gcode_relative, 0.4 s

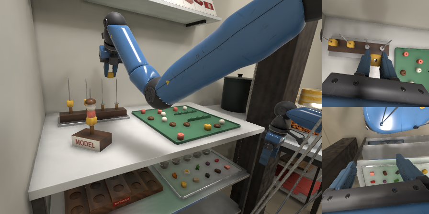R 192 -224 756, 7 0 -100, 0 100 0, 94. L 730 273 1071, 56 -12 -82, -20 -98 1, 25. Camera -2 560 1129, 75 -61 -26, -62 -78 6

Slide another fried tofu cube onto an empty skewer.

T2 G91 G1 X50.6 Y17.0 Z6.1 A0.2 B0.3 C3.5 S19.8
